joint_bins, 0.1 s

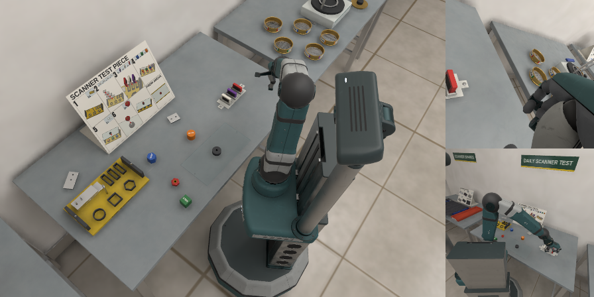R joints 91 2 128 13 0, 71 -460 185, 0 0 -100, -1 -100 0, 31, tips 16 15 107, 16 79 107, 6 43 74. Torso joints 572. Base. Camera 242 607 1301, 0 -53 -85, -100 -8 5

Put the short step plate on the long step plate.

126 128 128 128 128 81 128 128 128 128 128 128 128 128 128 128 128 128 128
